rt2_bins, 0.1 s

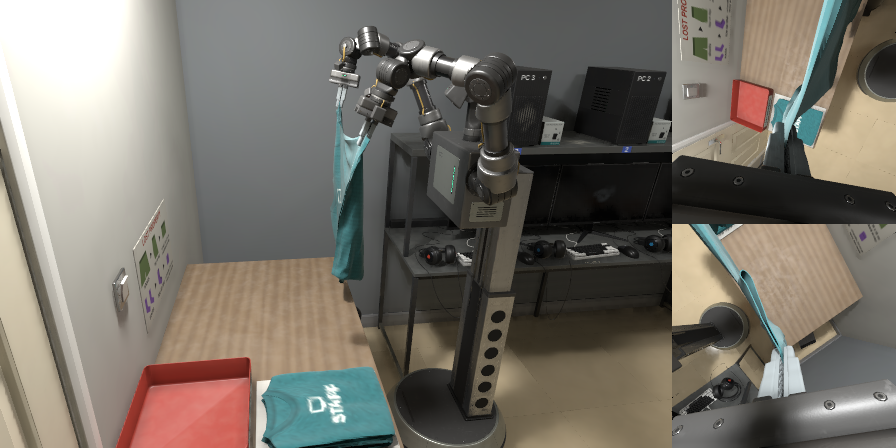R 493 -257 779, 21 12 -97, 93 -35 15, 3. L 498 234 739, 38 0 -93, -93 0 -38, 3. Base. Camera 757 1503 1025, -13 -91 -39, -99 14 2

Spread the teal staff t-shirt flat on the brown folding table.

0 128 128 128 128 128 128 255 128 128 128 128 128 128 255 128 128 128
